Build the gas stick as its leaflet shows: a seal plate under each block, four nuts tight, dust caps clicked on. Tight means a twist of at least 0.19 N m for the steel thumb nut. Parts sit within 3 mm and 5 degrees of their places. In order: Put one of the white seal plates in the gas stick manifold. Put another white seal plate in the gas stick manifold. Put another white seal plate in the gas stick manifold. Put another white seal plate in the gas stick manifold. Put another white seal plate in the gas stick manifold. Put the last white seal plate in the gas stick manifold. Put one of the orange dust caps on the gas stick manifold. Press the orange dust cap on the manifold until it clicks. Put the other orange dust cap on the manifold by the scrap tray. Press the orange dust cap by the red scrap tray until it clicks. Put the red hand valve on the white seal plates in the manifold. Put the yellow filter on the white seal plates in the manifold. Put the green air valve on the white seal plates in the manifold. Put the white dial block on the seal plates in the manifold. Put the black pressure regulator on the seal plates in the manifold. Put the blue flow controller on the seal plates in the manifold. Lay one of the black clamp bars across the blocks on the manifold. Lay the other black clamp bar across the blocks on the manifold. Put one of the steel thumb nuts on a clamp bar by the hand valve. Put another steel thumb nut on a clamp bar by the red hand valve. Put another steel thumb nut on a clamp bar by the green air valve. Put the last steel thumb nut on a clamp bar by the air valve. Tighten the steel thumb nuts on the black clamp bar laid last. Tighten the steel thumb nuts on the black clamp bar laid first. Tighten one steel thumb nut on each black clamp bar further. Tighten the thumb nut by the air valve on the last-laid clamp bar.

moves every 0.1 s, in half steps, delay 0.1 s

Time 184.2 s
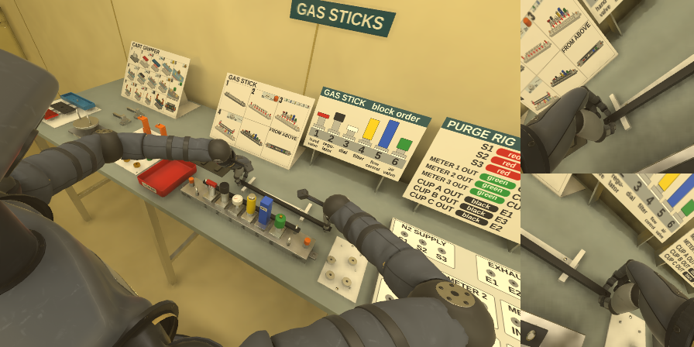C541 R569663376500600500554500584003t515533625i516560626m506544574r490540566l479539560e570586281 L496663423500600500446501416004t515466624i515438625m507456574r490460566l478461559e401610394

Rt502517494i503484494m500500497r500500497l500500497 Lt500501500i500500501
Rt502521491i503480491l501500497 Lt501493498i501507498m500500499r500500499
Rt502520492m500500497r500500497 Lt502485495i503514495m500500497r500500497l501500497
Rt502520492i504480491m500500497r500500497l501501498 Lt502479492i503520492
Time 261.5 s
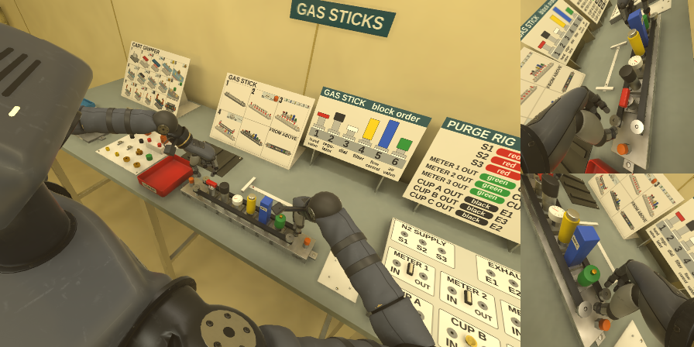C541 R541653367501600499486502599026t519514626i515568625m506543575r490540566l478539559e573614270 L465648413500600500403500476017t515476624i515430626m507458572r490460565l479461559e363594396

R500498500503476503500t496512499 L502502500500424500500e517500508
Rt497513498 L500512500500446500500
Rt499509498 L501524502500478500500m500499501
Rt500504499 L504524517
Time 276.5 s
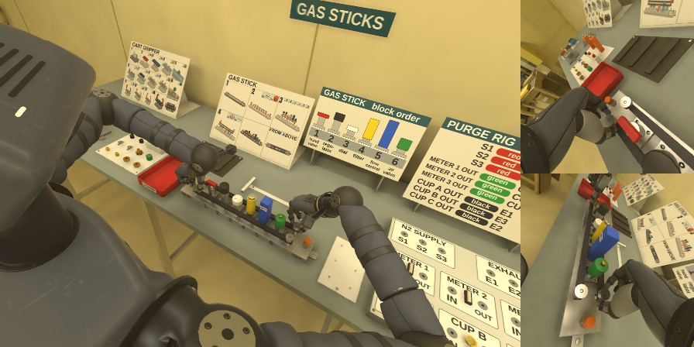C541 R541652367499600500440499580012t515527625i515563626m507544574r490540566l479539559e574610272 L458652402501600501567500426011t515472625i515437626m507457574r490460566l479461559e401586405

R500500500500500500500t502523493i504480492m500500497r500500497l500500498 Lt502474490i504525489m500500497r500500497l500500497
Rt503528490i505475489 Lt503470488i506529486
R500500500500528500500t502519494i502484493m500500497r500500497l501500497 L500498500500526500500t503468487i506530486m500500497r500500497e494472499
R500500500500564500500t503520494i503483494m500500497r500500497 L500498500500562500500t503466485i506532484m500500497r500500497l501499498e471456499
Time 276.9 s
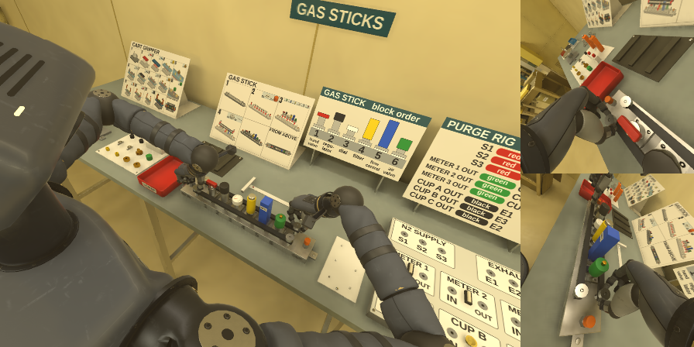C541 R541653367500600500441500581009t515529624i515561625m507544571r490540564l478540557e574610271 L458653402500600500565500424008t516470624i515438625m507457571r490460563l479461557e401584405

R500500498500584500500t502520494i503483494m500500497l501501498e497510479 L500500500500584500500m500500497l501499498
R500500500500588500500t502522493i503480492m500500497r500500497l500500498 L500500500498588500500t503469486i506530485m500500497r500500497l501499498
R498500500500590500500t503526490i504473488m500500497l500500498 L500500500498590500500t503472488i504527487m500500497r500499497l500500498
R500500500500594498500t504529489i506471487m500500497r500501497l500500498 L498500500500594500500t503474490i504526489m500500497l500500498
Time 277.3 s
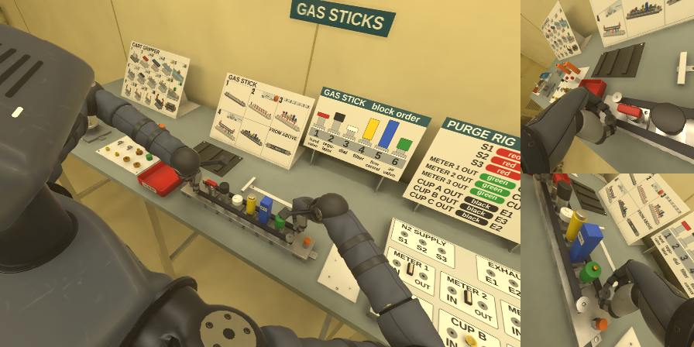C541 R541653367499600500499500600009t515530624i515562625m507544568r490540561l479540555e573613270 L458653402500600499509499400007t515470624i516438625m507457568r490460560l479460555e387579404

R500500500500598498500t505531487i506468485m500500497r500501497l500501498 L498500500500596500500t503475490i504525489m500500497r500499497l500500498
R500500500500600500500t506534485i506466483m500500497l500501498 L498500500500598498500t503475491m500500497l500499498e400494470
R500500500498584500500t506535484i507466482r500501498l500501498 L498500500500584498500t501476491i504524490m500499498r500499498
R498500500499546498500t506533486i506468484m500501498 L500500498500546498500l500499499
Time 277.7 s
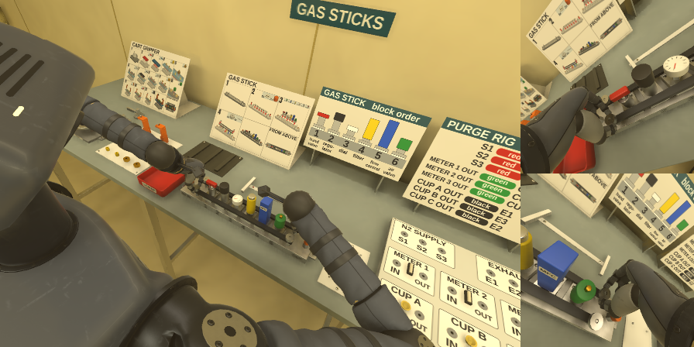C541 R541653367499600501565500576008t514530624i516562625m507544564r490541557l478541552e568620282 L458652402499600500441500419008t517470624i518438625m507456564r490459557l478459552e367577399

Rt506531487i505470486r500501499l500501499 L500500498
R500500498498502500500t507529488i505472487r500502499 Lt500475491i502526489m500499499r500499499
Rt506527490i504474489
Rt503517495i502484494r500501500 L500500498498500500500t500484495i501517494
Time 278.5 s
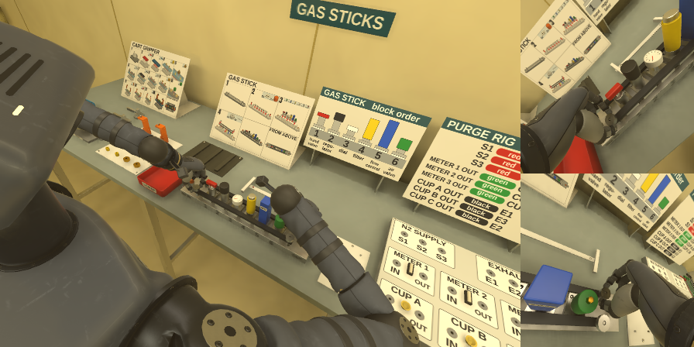C541 R541653367500600500574500567011t513528624i517564625m507545563r490542556l478542551e567621284 L458652402500600500432500427011t516472624i518436626m507456564r490458556l478458551e366577398

Rt500497500i499502500
hold
Rm500499504r500499503l501498502 Lt500501500i500499500r500500501
R500500500500486500500t501500500i499501500m500499506r500499504l500499503 L500500500500486500500t499500501i499499501m500501505r500501504l500501501
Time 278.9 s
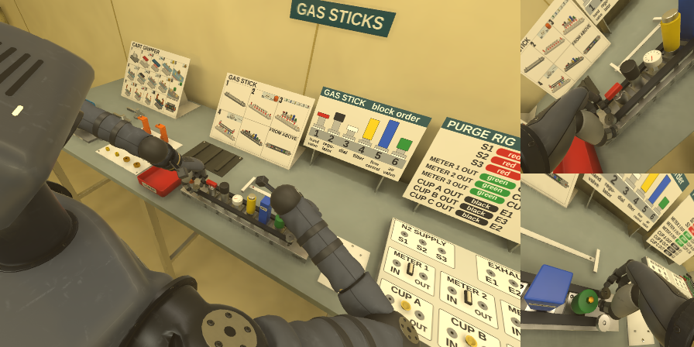C541 R541653367500600500574500567015t513525624i516566625m507545563r490542556l478542551e567621285 L458653401500600500432500427014t517474623i517434625m507456564r490458556l478458551e366577398

R500500500500454500500r500499507l501498506 L500500500500452500500m500501507l501502506
R500500498500422502500l500499504 L500500500500422500500i498499500m500501507r500501507l500501504e572504526
R501500496500402502500m499500502r500500504l500500502 L502500499500402500500t499500500m499500506l500501503
R500498498502396500500m499500502l500500502e526450443 L502498499500396502500r500500504l500500502e609510527
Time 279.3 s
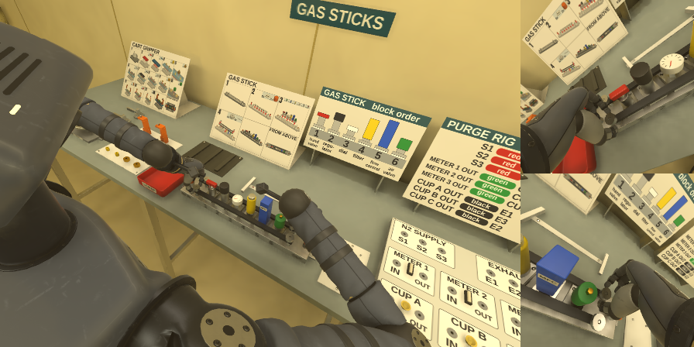C541 R541653367500600499541501591015t514525624i515568626m507544568r490540563l478540556e572616274 L458653402501600499468500405014t516474624i516432626m507457571r490460562l478460556e379579403

R500498500502402500500t501500501r500500502 L500498500501402502500r500500502
R501496502501408502500m500500502 L498500501501408502500m500499501r500500502
R500496502501412502500t501500500m500500502l500500502 L498500500500412502500l500500502e575506504
R500498500501416502500t500503500i500497500m500500504 L500500500500416502500t500498500i500502500l501501502e572472499
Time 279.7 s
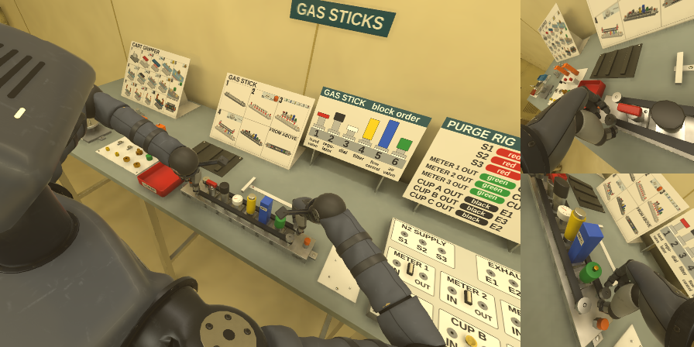C541 R541653367501600499478501597016t515525625i515568626m506544570r491540565l478540558e574610269 L458652401501600500531500405015t515474624i515432625m506457574r490460565l478460557e393582405

R500498500501442502500t500506500i500494500 L500498500500442502500t500496500i500505500e548466497
R500498500502476500500
Rt500503499i500497499 L498500500500496500500t500496500i500505500
R498498501500500500500t501515495i503485495m500500498r500500499l501500499 Li500504499
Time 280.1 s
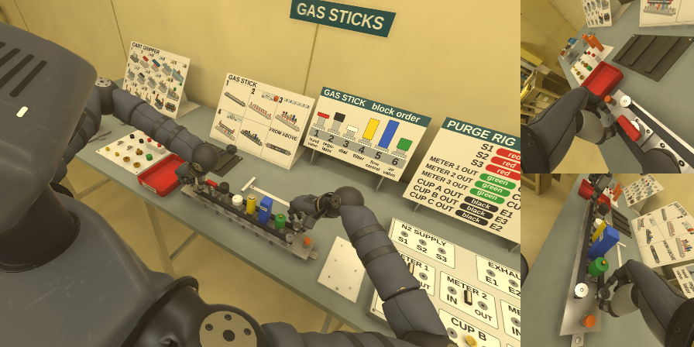C541 R541653367500600500439500580012t515528625i515565626m506544574r491540565l478540559e574609272 L458652401500600500567500426011t515472624i515435626m506456574r490460566l479461559e403578405

Rt503527489i505475489m500500497r500500497l501500497 Lt501480494i503519493m500500498r500500498l500499499
Rt503526490i504477491m500500497 Lt503465485i506532484m500500497r500500497l500500497
Rt502524491i501481492m500500497r500500497 Lt504461480i507536480m500500497
R498498500500502500500t503529488i501475488m500500497r499500497l500500498 L500498500500502500500t504461481i507536481m500500497r500500497l501500497
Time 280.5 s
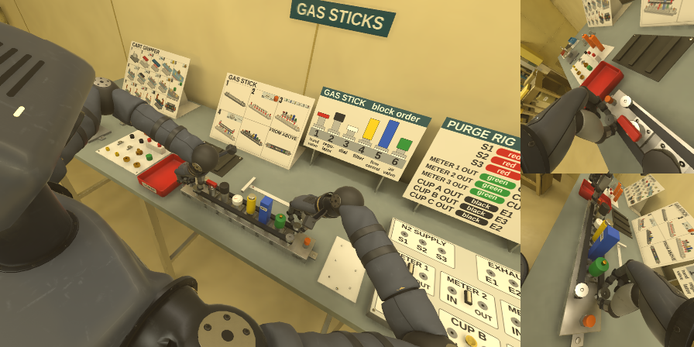C541 R541653367500600500440500580009t516529624i518562625m506544571r491540563l479540557e574609272 L458652401500600500567500426008t516470624i516438625m506456572r490460564l479461557e404578405

R500500502500530500500t504534485i505470485m500500497l500500498 L500498502500530500500t504462482m500500497r500500497
R501500502500566500500t504537483i506468483m500500497r500500497l500501498 L500500502500566500500t503464483i507535482m500500497l501499498
R502498500500586498500t504540480i506465480m500500497r500501497l501501498e498508481 L500500502500586500500t502467485i506532485m500500497r500500497l500500498e445476499
R503500503500592498500m500500497l500501498 L500500502500590498500t499470487i506529487m500500497l500500498
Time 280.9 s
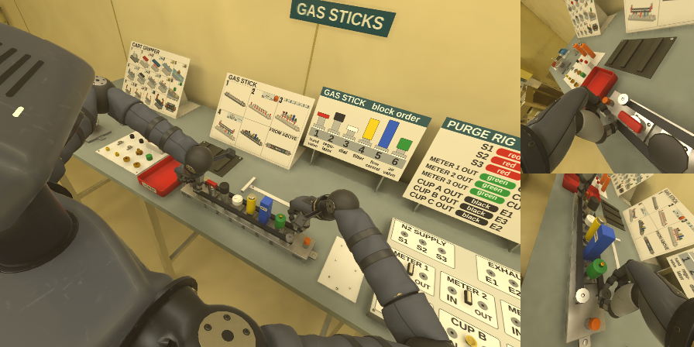C541 R540653367500600500467500594006t515531623i517561624m506544567r490540560l479540554e574610269 L458652401500600500540500409007t520469624i515438625m506456568r491460561l479460555e396575405

R505500503500592500500t506536482i506466482m500500497r500501498l500501498 L501500502500592498500t495474489i505526489m500500497r500500497l500500498
R508500502500596500500t507534484i505469484r500501498l500500498 L504502501500594500500t492476491i504524490m500500497l500499498e409486486
R508500502500600498500t508532485i505471485m500501498l500501498 L504502501500598500500t490477491m500500497r499499498
R508500500499600498500t508530487i504473487r500501499 L499502498500598500500t490478492i504522491m500499498e394512472
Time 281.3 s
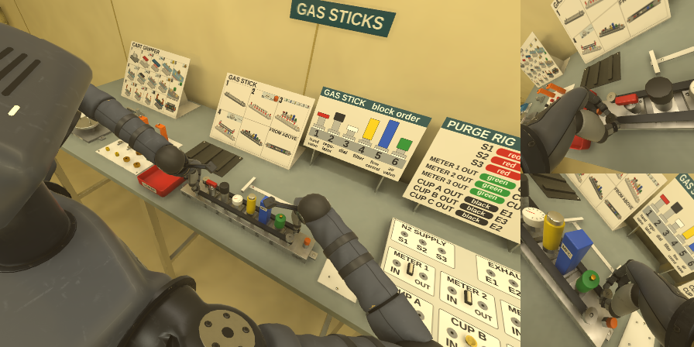C541 R540653367499600500536500593006t513532623i517561624m506544564r490541557l478541552e571616276 L458653402500600500472500404006t523468624i515438625m506456565r491460558l479460552e378572402

R507500498499582498500t508528488i504475489r499501499 L494500501500580500500t489479492l500499499
R507500496499544496500t508527489i503476489r499502499 L491500504500540500500t495479492i504523491r500499499
Rt509526490i503477490 L493500504500510500500l500499499
Rt510525490i504479491 L493500504r500498499
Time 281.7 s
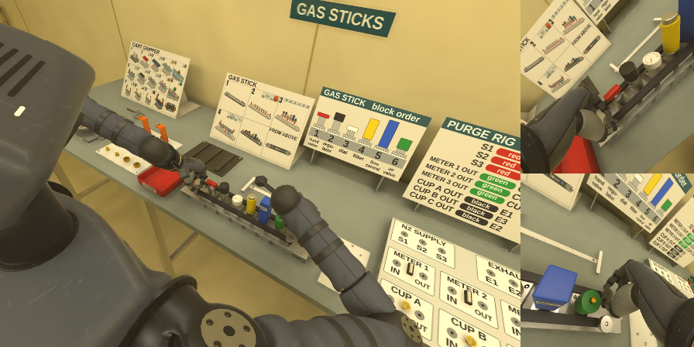C541 R540653368499600501573500568006t512531623i516561624m506545563r490543556l478542551e568620284 L459653401500600500432500427004t524466623i515439625m506455563r490459557l478459551e368574399

Ri501479491 Lt493482493i504522491
Rt503514495i497488495 Lt495490497i502513496r500499500
Rt499501500i499499500 Lt499500500i500501500r500501500
Rt499499500i499501500 Lt500502500i500499500
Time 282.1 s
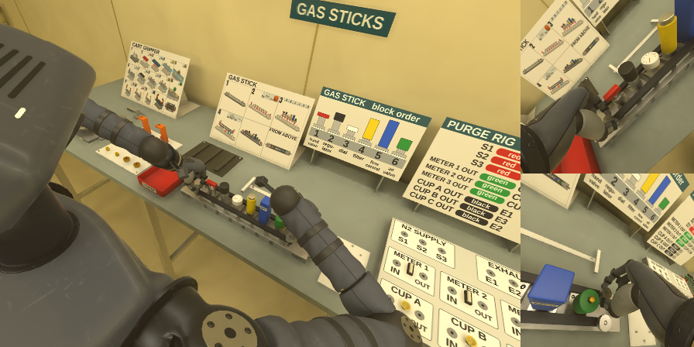C541 R540653368500600501574499568007t514531623i520561625m506545563r490543556l478542551e568620285 L459652401501600500431500428003t526465623i515438625m506455563r490457556l478458551e367574398

Rt500498500i501502500 Lt499503500i500498500r500501500
Rt500498500i500503500 Lt499503500i500497500
Lt499503500i500498499
Lt499502500
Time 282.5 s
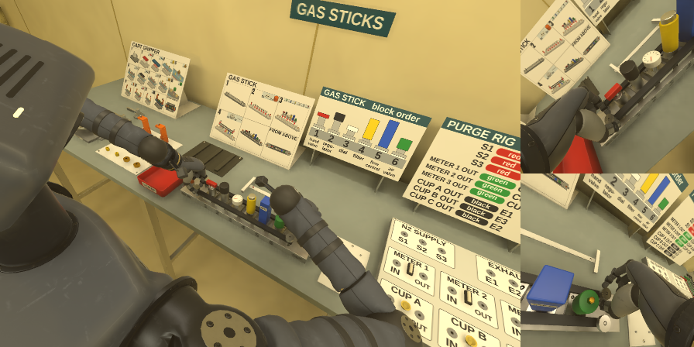C541 R541653367500600501574499567012t514528624i520564625m506545563r490543556l478542551e568620285 L458652401500600500431500427009t526469623i515434626m506455563r490459556l478458551e367574398

hold
R499500498498484500500 L500500500500482500500
R499500498498450501500 L500500500500448500500
R500500500500420502500e526466434 L500500498500420500500
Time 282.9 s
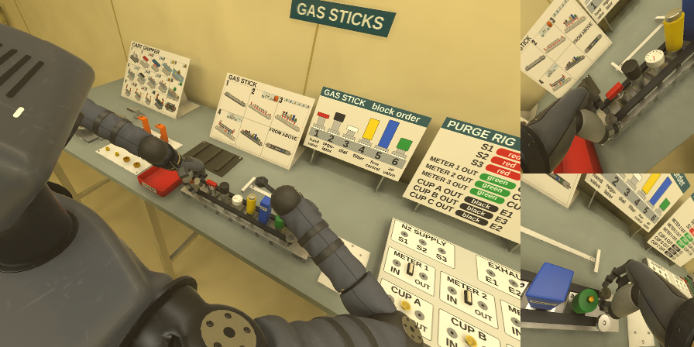C541 R541653367501600500567500574013t513527624i520565625m506545563r490543556l478542551e569618281 L458653402500600500440500420011t525470623i515434625m506455563r490459556l478458551e370575400

R502500499501404502500 L502500499500404500500t500499500
R502498499502400500500t500498500i498500500m500499503r500499502l500499501e522454444 L502500499500400502500e605508524
R500498500502404500500i499500500m500499504 L500500500500404502500
R498498501501408502500i499499500 L500498500501410502500t497501500m500501503r500501502l500501502
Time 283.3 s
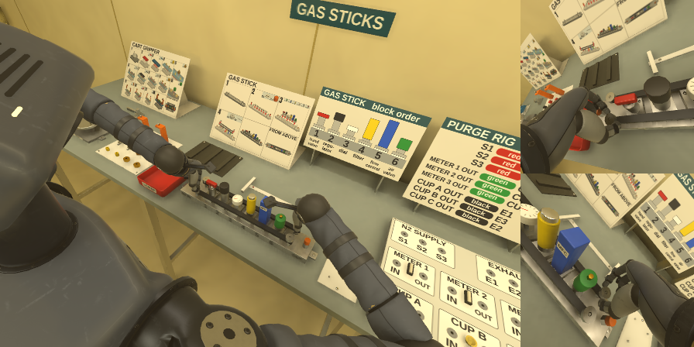C541 R541653367501600499503501600013t513526624i519565625m506544564r490543557l478542551e574610269 L458652401501600499506499400011t525470623i515434625m506455563r490459556l478458551e390578404

R498498501501412502500t501499500i499499500r500500502l501500501 L498500500501412502500t495502501i500500501m500501505r500500503l500501504e575518504
R500496500501416502500t502502500i496501500m500500508r500498509l501498508 L500500500500414502500t490503501m500501511r500501509l501502508e566498500
R500498500501442502500t501504500i496503500 L500500500500442502500i500503501l501502507e544488498
R500498502502476500500 L500498500500478500500t495501500i500505500
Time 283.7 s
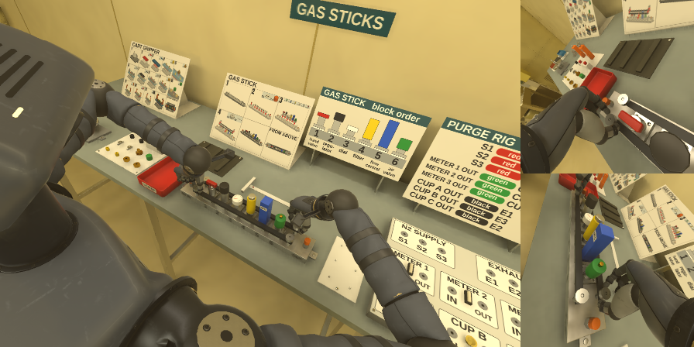C541 R541653367500600500444500583013t514526624i517565625m506543571r490541563l478540556e574608272 L458652402500600500564500423013t518473624i515433626m506457571r490460562l479460557e403579405

Rt500503500i499502500 L498498500500496500500t499499500i500504500
Ri500497500 Lt501489498i501509497m500500499
Rt502515496i502484496m500500498r500500498l501500498 Lt502474492i504523491m500500497r500499498l500499498
Rt504529489i505470489m500500497r500500497 Lt504461482i507535481r500500497l501500497
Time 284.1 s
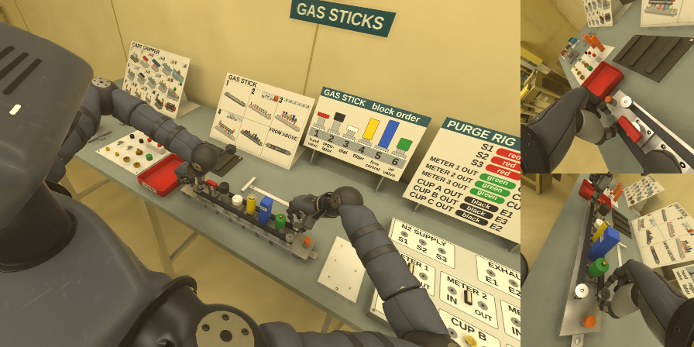C541 R541652367500600501440500580012t514528624i515566625m506544574r490540566l478539560e574608272 L458652402500600500567500426010t515472624i516438625m506456574r490460566l479461559e403578405

Rt506541480i507463480m500500497l501500497 L500500500t505460481i507536480m500500497l501500497
R498498500500502500500m500500497r500500497l501500497 L498500500500502500500t505462482m500500497r500500497l501500497
R500500500500528500500t506541479i507463479m500500497r500500497 L498500500500528500500t506464483i507534482m500500497r500500497
R498500500498562500500t507541479m500500497l500500498 L498500500500562500500t506467485i506532484m500500497l500500498
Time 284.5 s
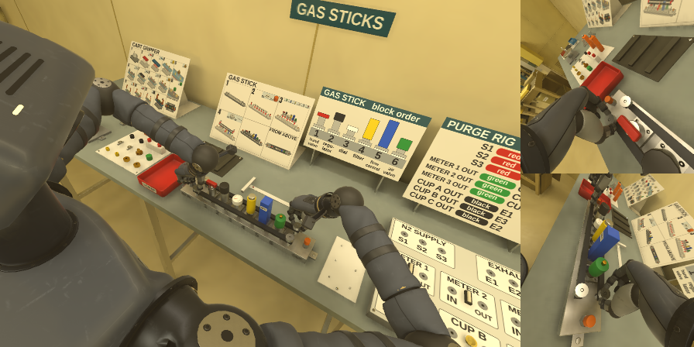C541 R541653367500600500442500582007t513530624i516562624m507544570r490540563l479539556e575608271 L458652401500600500565500424007t514470624i516438625m507456570r490460562l479461556e402578405

R498500500498582500500t508540480i506464480m500500497r500500497l500500498e500508484 L498500500500582500500t504470488i505528487m500500497r500500497l500500498e447476499
R501500502500586500500t511537483i505466482m500500497l500500498 L500500502500586500500t500473490i505526489m500500497l500500498
R503500503500588500500t515531487i504473487m500500497r500501497l500501498 L503500503500586500500t495476491i504524490m500500497r500499497l500499498
R506500501500594498500t519525491i502479491m500500497r500501497l500501498 L504502501498592500500t491477492i504523491m500500497e413486487
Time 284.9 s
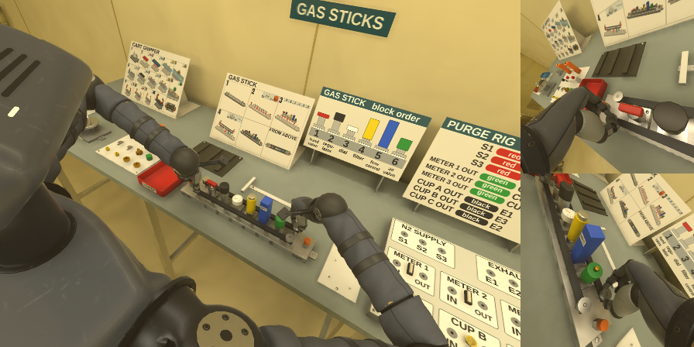C541 R540653367499600500497500600005t503532622i518560624m507544566r490540559l479539554e574611270 L457652401500600500510500401007t524469624i515438625m507456566r491460559l479461553e389574404

R506500499500598498500t523526491i502479491m500500497l500501498 L502502500498596500500t489479492i504522491l500499499
R507500498500600498500m500501498r500501498 L494502499500598500500t490481493m500499498r499499499l500499499
R506500499499590498500t510526490i497480490l500501499 L492502498500586498500t489483493i504520492e406514471
R501500502499552498500t509532485i493476487r500501499 L491502504500548498500t494483494i502520492r499499499l500499499e443516480
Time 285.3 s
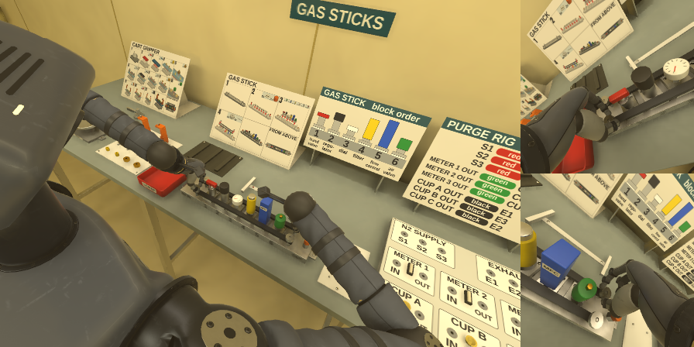C541 R541653367499600501557500582002t509533623i528557624m507544563r490541557l478541552e571616278 L459652401500600500449499414001t524464623i518440625m507456564r490459557l479459552e374573401

R503500503499518498500t511535482i492474485r500502499 L490500508500514500500t494484493i501521491r500499499
R506498501i494474484
Rt518533485i500472484
Rt519530488i501475486 Lt495492497i504519493r500499500
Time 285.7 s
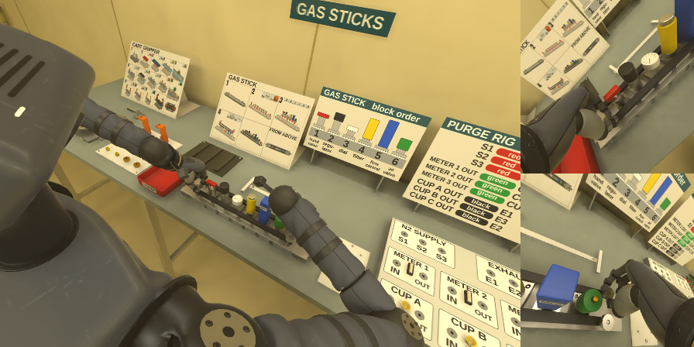C541 R539653368499600501573500568000t499536620i521554623m507545563r490543556l478541551e568619285 L459652401501600500431501428000t526456620i516441624m507455563r490458556l478458551e368575398

Rt518520494i500484492m500499503r500498502l500500501 Lt493500500i502511496m500501503r500501502l500501501
Rt516501502i498501500m500498507r500499503l501499504 Lt491512504i500498500m500501504r500502506l501502506
Rt515491504i496513503m500499507r500499506l501498505 Lt490519505i498491501m500500508l501502505
R513498491t516491503i495515502m500500506r500499505 Lt489521505i498491501m499500509
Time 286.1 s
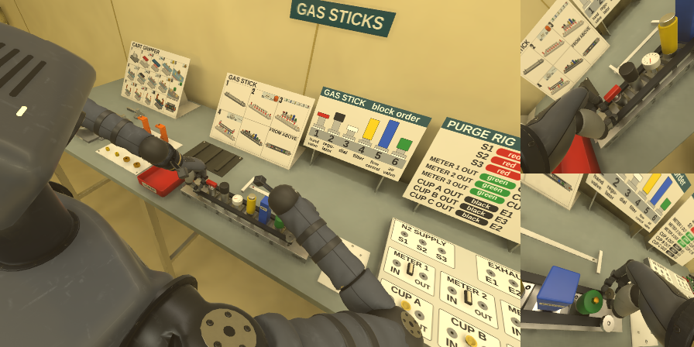C541 R539653368499600502573499568002t501532622i520556623m507543568r490542558l478541553e568619285 L459652401501600500431501428000t527457620i517439625m507456566r490459560l479460554e367574398

Rt512493502i495514502m500501505 Lt487523504i498492500r500500502l500500502
Rt507496500i497507500m500500502r500500502l500500502 Lt485525504i499498500m500501503r500500502
Rt501500500i499501500m500500502r500500502 Lt487512501m500500501r500500502l500500502
R497494503i500497500l500500502 L498496501t498499500r500500502l500500502
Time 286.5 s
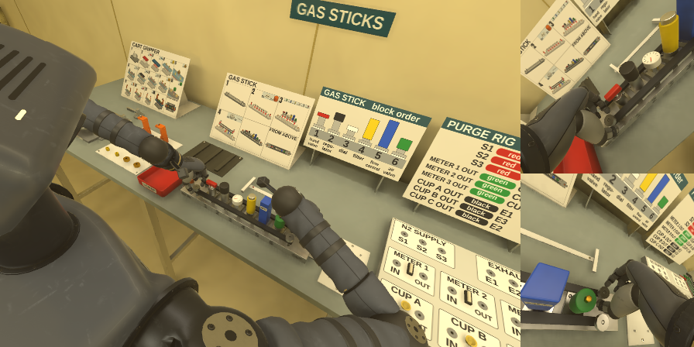C541 R541653367500600501574499567018t518524625i515571626m507544573r490541562l479539556e568619284 L458652401500600500432500427020t516478625i515431625m506456574r490460563l479461557e367575398

R500478500t497501500r500500502l500500502 L502478499t502493500r500500502
R498468491500490500500 L502460499r500500502
R484478473500460500500r500500502 L500456498l501500501
R473494458500434500500r500499501 L498464500
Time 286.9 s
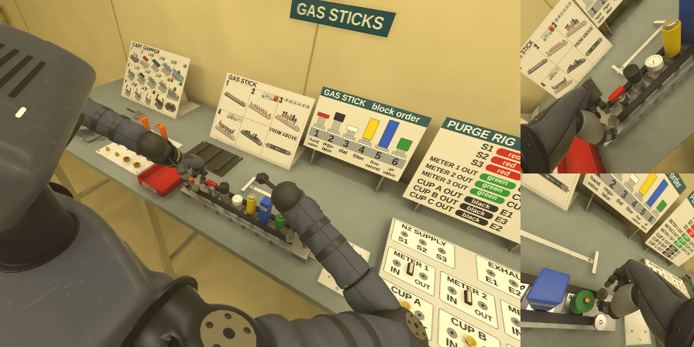C541 R540648366500600501569499572016t515525624i515568626m507543574r490541565l478539559e570616281 L458647402500600500432500427017t514476625i515431626m506456574r490460566l478461559e365572397

R469500449500424500500e525464407 L499480498
R474504455500432502500 L500494498
R486522474500460502500
R496532493t500505500i501493500
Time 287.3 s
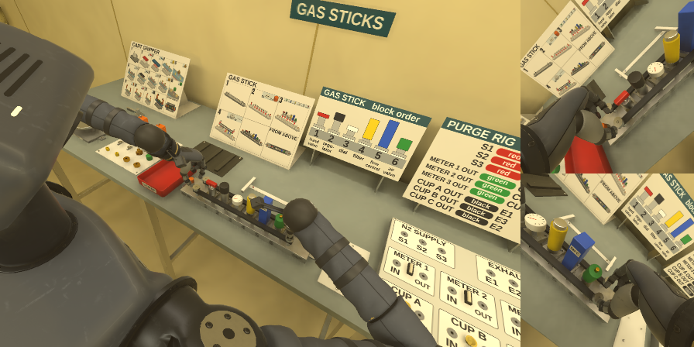C541 R535649356500600500526500596016t515525624i515568626m507543574r490540566l478539559e574611266 L458643401500600500432500427016t515475625i515431626m506456574r490460566l479461560e364570396

R500522500
Rt500505500
Rt500504499i500495499
R500500500t502518494i503481493m500500498r500500498l501500499
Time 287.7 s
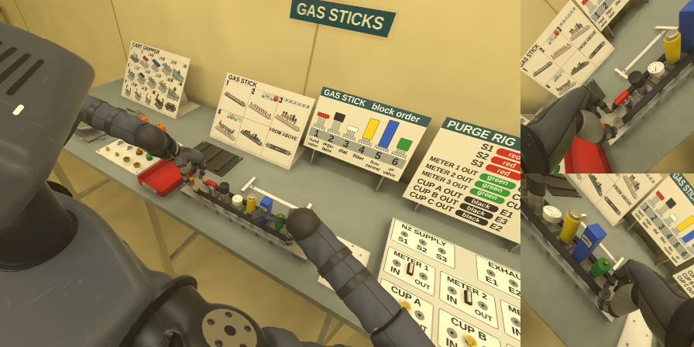C541 R534653356500600500524500597011t515528625i515564626m507543574r490540566l478539559e574612265 L458643402500600500432500427016t515475625i515431626m506456574r490460566l479461560e364570396

Rt503529488i505469486m500500497r500500497l501500497
R500500500500512500500m500500497
R500500500500548500500t503529489m500500497r500500497
R500500500500582500500m500500497r500500497l500500498
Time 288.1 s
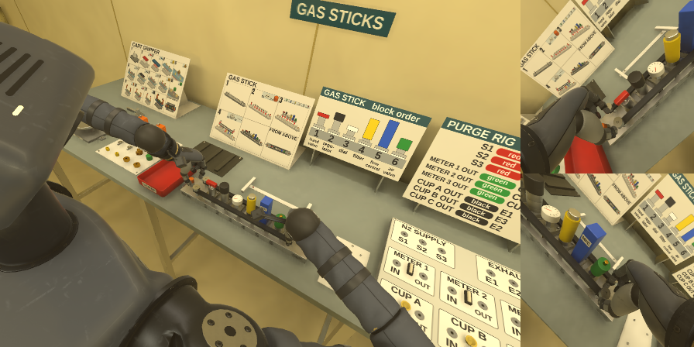C541 R535653356500600500532500595008t515530624i518562626m507543571r490540563l479539557e573614268 L458643401500600500432500427016t515475625i515431626m506456574r490460566l479461560e364571396

R500500500498596500500t504526490i503472488m500500497l500500498
R502500499498592500500t504521493i501477491m500500497r500500497l501501498e465542592
R503500497499574498500t503512497i500485495m500500497l501501498e473520576
R499500496499556498500t502513496m500500497r500501497l500501498e503458564
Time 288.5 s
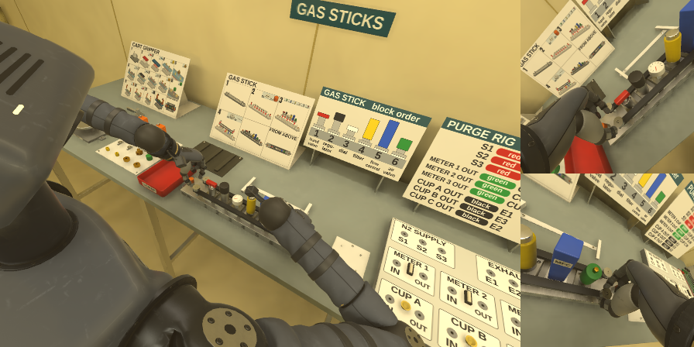C541 R534653357499600501584500554007t516531624i515562626m507544567r491540560l479540554e566622286 L458644402500600500432500427016t515475625i515431626m506456574r490460566l479461560e364571396

R499500496498548500500t501514496i503484495m500500497l500500498e520406562
R499502496498552501500i503483494l500500498e515390565
R499502496498568501500t501515495i503481493m500501498r499501498l500501498e500386574
R501500494498578500500t501516495e483398576
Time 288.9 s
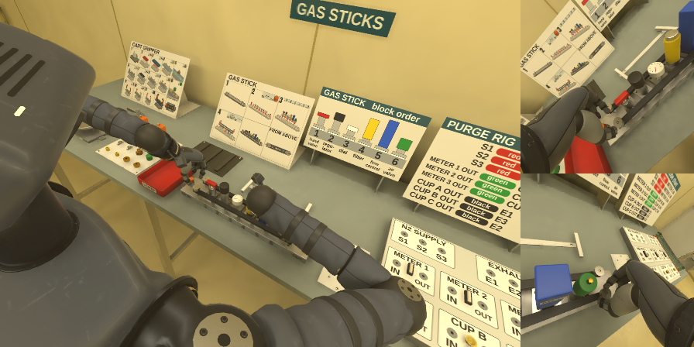C541 R534653357500600501599500516007t516531624i516563626m507544564r491541557l479540552e568601301 L458643402500600500432500427016t515475625i515431626m506456574r490460566l479461560e365571396

R499500494498554500500t501517494i503479492r499501499e487442544
R497500495498520501500t501520493i504477491r500502500
Rt501521493i504476491
R498500493i504476490
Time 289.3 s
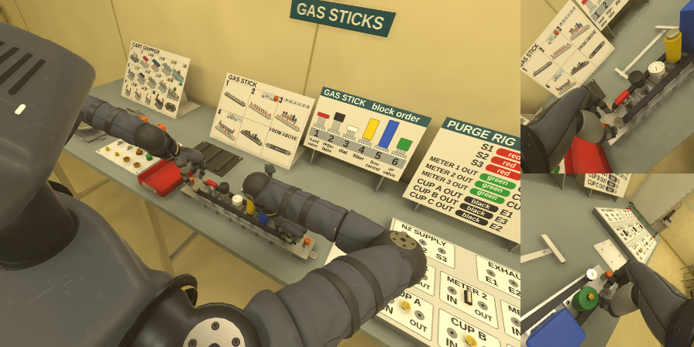C541 R535653357501600501599499484008t516531624i515562626m507545563r490542556l478542551e566594307 L458643402500600500432500427016t515475625i515431626m506456574r490460566l479461560e364571396

hold
Ri504477491
Rt500511497i502488496
Rt500499500i500500501
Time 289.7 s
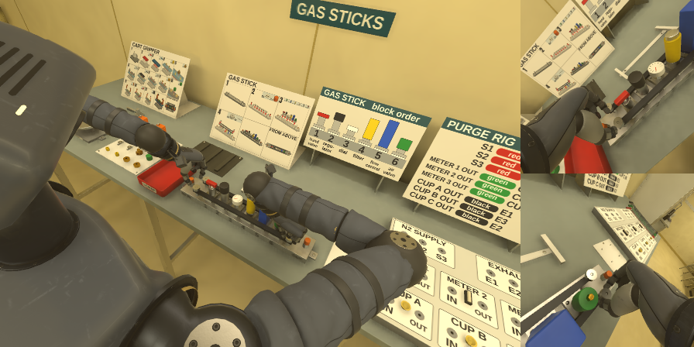C541 R535653357501600501599499484008t517530624i515562625m507545563r490543556l478542551e566594306 L458643402500600500432500427016t515475625i515431626m506456574r490460566l479461560e364571396

Rt500499500i500501500
Rt500498500i500502500
Rt499497500i499503499
Rt499497500
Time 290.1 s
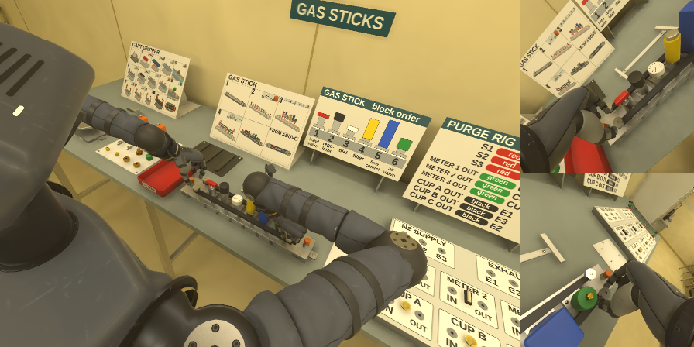C541 R535653356501600500599499485013t517528624i515566626m507545563r490543556l478542551e566594306 L458643401500600500432500427016t515475625i515431626m506456574r490460566l479461560e364571396

hold
L500500500
R500500502500480500500i500501500m500499502r500499502l500499501e506482493
R500500500500446500500m500499503
